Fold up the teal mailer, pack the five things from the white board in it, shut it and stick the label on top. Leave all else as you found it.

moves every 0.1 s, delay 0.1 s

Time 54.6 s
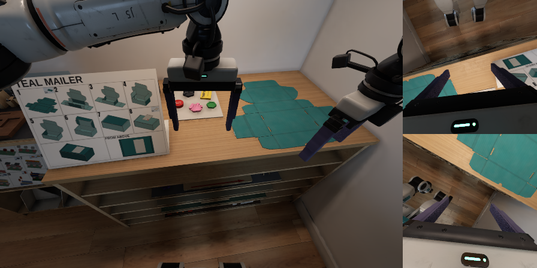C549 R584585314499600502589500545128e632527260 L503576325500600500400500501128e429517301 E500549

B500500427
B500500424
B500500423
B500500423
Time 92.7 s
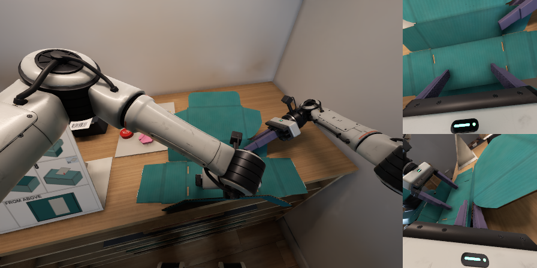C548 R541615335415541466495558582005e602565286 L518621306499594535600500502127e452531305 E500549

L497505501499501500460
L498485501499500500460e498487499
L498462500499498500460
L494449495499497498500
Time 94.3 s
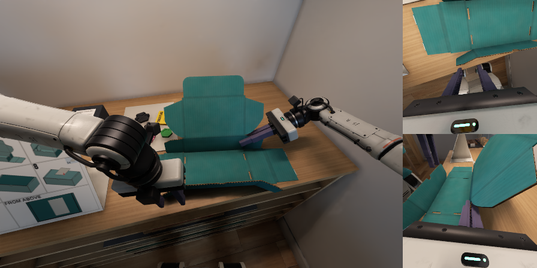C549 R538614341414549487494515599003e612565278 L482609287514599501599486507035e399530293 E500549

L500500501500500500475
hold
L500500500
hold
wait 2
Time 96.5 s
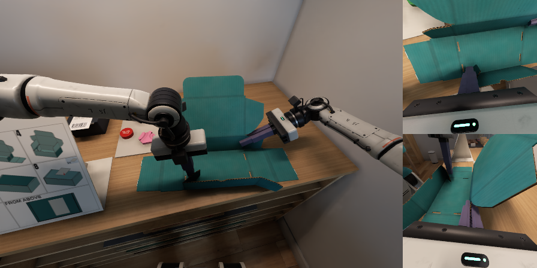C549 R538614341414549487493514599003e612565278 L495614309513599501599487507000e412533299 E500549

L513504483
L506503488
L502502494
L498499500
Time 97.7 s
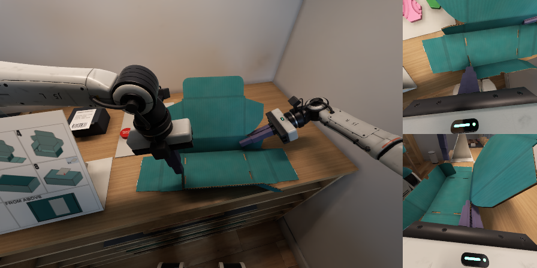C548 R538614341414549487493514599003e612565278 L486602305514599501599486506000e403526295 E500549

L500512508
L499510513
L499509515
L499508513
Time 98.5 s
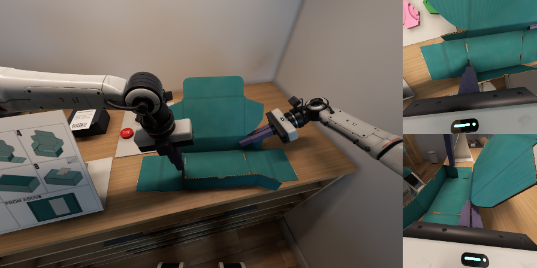C548 R538614342414549487493514599003e612565279 L486607312514599501599486507000e404529296 E500549

hold
L491489513507500503500
L481477525514500505500
L474480533520499506500
L470494538523499507500
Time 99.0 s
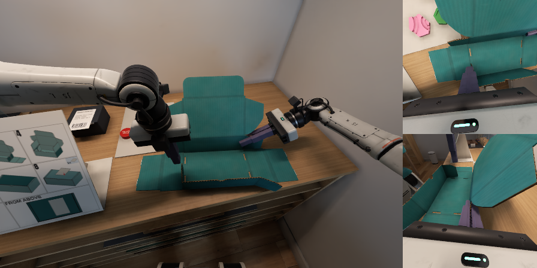C549 R538614341414549487493514599003e612565278 L482602317511599511599489505000e402526294 E500549

L475508545517499506500e494499496
L483518549508499503500
L491529540
L498535522
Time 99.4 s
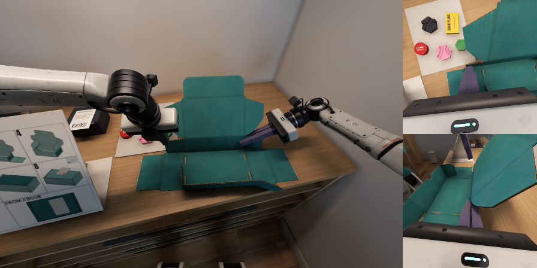C548 R538614341414549487493514599003e612565278 L472603336503594534600495505000e399525292 E500549

L504523493
L508518466497500501500
L519516458492501500500e512503507
L532517463488502499500e521504513
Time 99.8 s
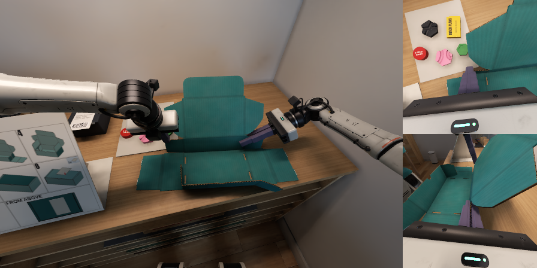C548 R538614342414550487493514599003e612565279 L471607339502592538600495506000e400528293 E500549

L539518476486502498500e530507517
L540519488487502498500e532509517
L537520500
L530521508496502498500
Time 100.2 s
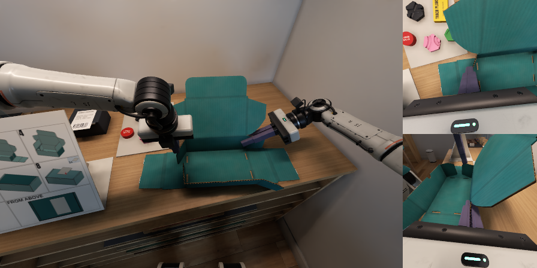C548 R540614343414550489495512599003e613565279 L483607329502597525600496507000e409527299 E500549

L522513512
L517501512
L512500511
L506501508
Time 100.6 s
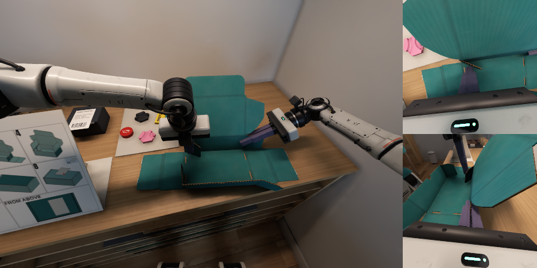C548 R538614342414549487494514599003e612565278 L493612332503598521600495505000e419530302 E500549

L503500504
L499497500500500500500
L485486489
L470474479
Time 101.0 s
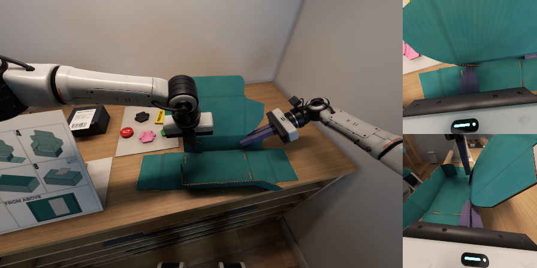C549 R538614342414549487494514599003e612565278 L495611334504598521600495505000e421530302 E500549

L459474480501500501500
L453483484500499503500
L450495482496499505500e464492479
L448505478492499506500e468496479
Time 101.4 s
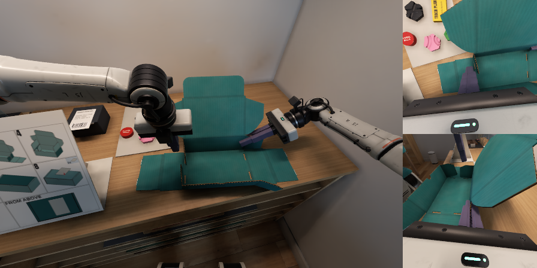C548 R538614341414549487493514599003e612565278 L479602326502597522600496506000e404525295 E500549

L447511476491499508500
L448516478492498510500
L452526485494498515500
L458533492497498519500
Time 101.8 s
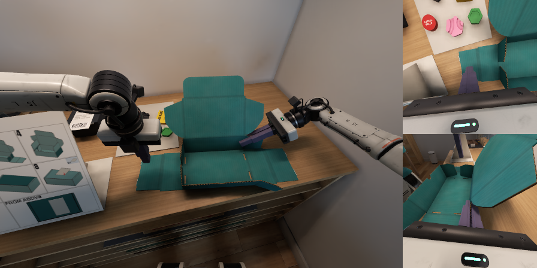C548 R538614341414549487493514599003e612565278 L456606317491599512599508507000e392525287 E500549

L475523497499498513500
L492508499500499505500
hold
hold
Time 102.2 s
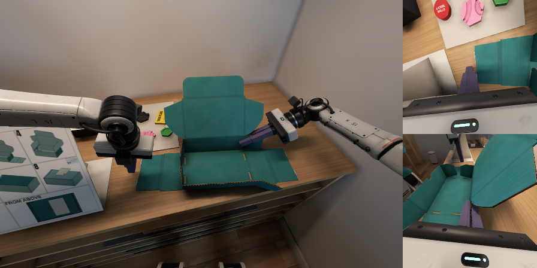C549 R538614341414549487493514599003e612565278 L444615315474596509596525509000e393528288 E500549

L498511502
L495520503
L497518502
L501510502
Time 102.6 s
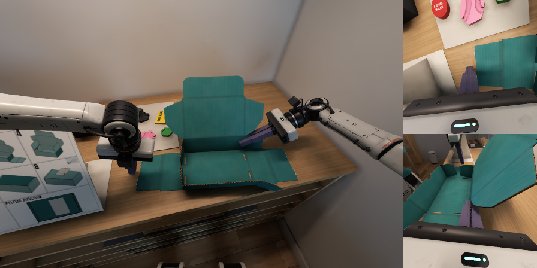C548 R538614341414549487493514599003e612565278 L443620315473596508596526509000e393530289 E500549

L505504501e505498504
L507501500
L508500501
L508500501
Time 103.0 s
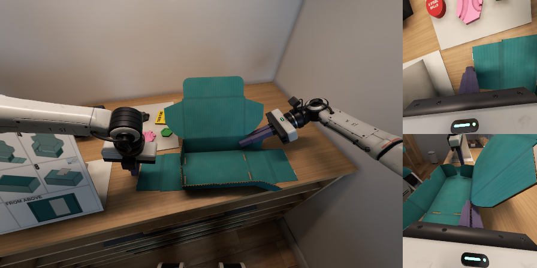C548 R538614341414549487493514599003e612565278 L445623316473596509596526509000e395531290 E500549

L506495501
L505488501
L506484501500500497500
L507482501501500495500
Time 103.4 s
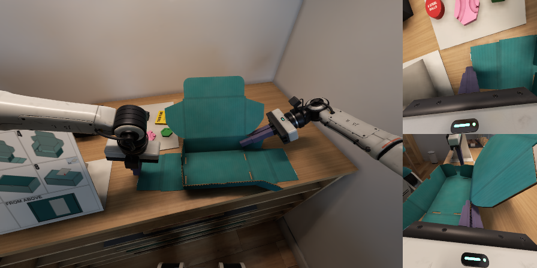C549 R539614342414549487493514599003e612565278 L447620316473596508596527509000e397531291 E500549

L510482502501501492500
L514482502501502488500
L517484503501501486500
L516486502501501487500
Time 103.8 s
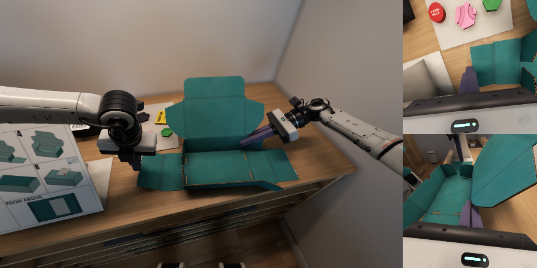C548 R539614342414549487494514599003e612565278 L450613316483598509598517508000e392528288 E500549

L504488501501501495500
L489492500501500504500
L479505499500499510500
L476518499499498513500
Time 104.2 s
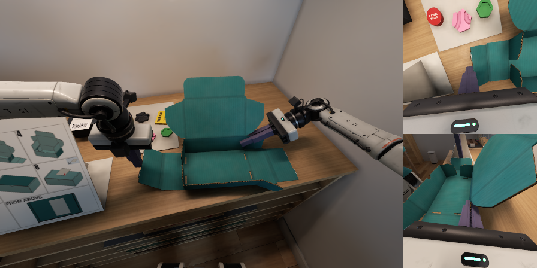C548 R539614342414549487493514599003e612565278 L451608316489599510599510507000e389526284 E500549

L483527499499498511500
L492529499500499507500e511509510
L498522500500500501500
L503512501500500497500
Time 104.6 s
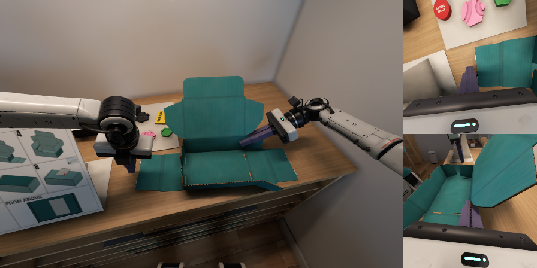C548 R538614341414549487493514599003e612565278 L444618315474596508596525509000e393529288 E500549

L508505501500501494500
L511500501501501493500
L510494501503501493500
L509490501504503494500
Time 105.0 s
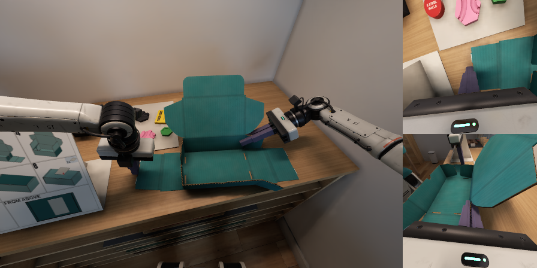C549 R538613341414549487493514599003e612565278 L446620316481598509598518508000e391530287 E500549

L510488501499514496500
L510487501494526498500
L511488501493532495500
L512491501494532492500e491495491
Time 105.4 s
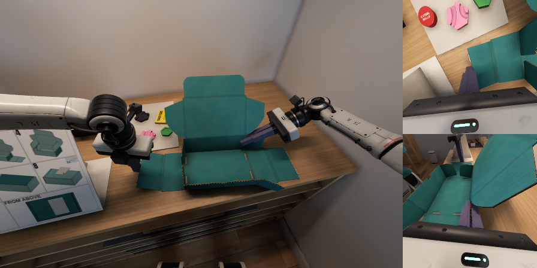C548 R539613342414549487493514599003e612565278 L449615316488599510598514489000e389529285 E500549

L510496501497520494500
L507500500499508497500
hold
hold
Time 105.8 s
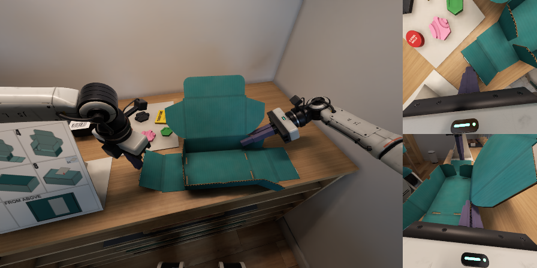C548 R539613342414550487493514599003e612565278 L451612317496600507591506460000e387527282 E500549

L511500500498515494500
L518498500497530490500
L522501500499536487500
L523507499501536485500
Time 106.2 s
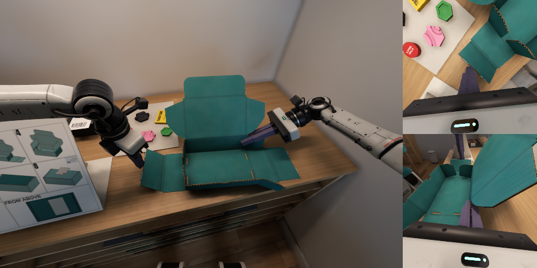C548 R539613342414550487493514599003e612565279 L453611317504600506581500441000e385528281 E500549

L516511501504534487500
L512516499505532490540e494510494
L510518493506531494540
L508517486507528498540
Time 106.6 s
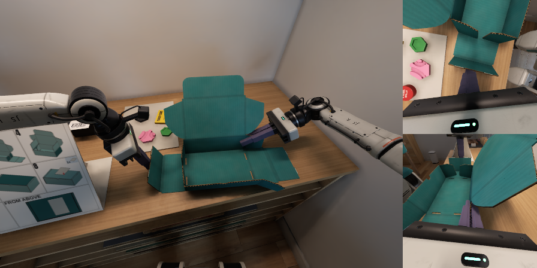C548 R539614341414549487493514599003e612565279 L461616317524597502541492409000e382533278 E500549

L505507479505522501540
L505499477503515502540
R499501501504502500500 L508487482506507503540
R501501499508501500500 L511481483507502504521
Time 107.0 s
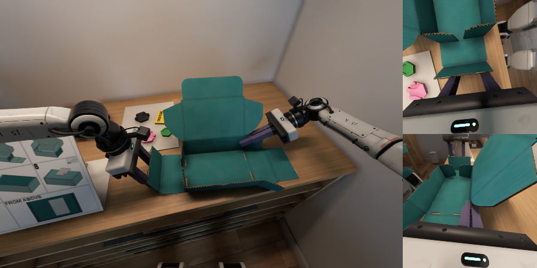C549 R538614341414549486492514599003e611565279 L463618310526597501508499400067e381535276 E500549

R501501498509501500500 L515481490507500506500
R500501499508502501500 L519483498508499507500
R500501500506502500500 L523485502508499508500e531483530
L525486503508499509500
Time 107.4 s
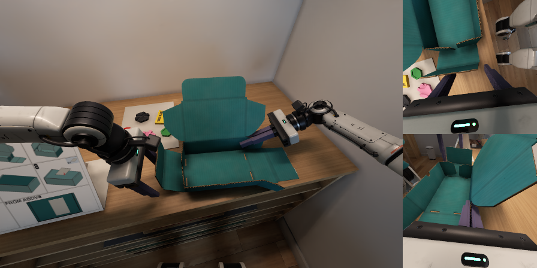C548 R538614340413549492493503600003e615566274 L469610305517598512507511401088e385530281 E500549

L525490503507497509500
L524494503506495508500
L521497503505494507500
L517498503504495506487
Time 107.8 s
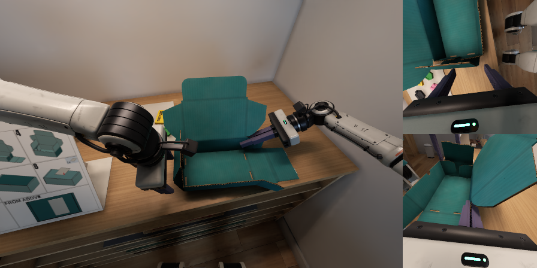C548 R538613340413549493493501600003e616565274 L480606306503597523509523403088e404524295 E500549

L509499504504497503500
L502499507503499501475
L499500508502500500500
L500499509501500500495
